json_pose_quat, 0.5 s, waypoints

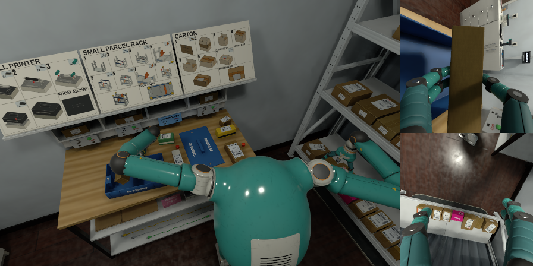R 199 -519 71, 0 0 -100, 87 50 0, 126, tips 0 -75 146, 12 74 147, -12 74 147. L 315 623 135, -42 73 -54, -1 59 81, 50, tips 0 34 145, 12 -33 147, -12 -33 146. Base. Camera -365 265 1084, 67 -5 -74, -11 -99 -3
{"right": {"position": [0.199, -0.519, 0.071], "rotation": [0.000, -0.500, -0.866, 0.001], "gripper": 0.126, "thumb": [0.000, -0.075, 0.146], "index": [0.012, 0.074, 0.147], "middle": [-0.012, 0.074, 0.147]}, "left": {"position": [0.315, 0.623, 0.135], "rotation": [0.189, 0.103, -0.871, -0.442], "gripper": 0.050, "thumb": [0.000, 0.034, 0.145], "index": [0.012, -0.033, 0.147], "middle": [-0.012, -0.033, 0.146]}, "base": [0.000, 0.000, 0.000]}

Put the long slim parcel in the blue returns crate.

{"right": {"position": [0.199, -0.520, 0.070]}, "left": {"position": [0.315, 0.621, 0.117], "rotation": [0.194, 0.136, -0.864, -0.443], "gripper": 0.035, "thumb": [0.000, 0.005, 0.136], "index": [0.012, -0.010, 0.141], "middle": [-0.012, -0.010, 0.140]}}
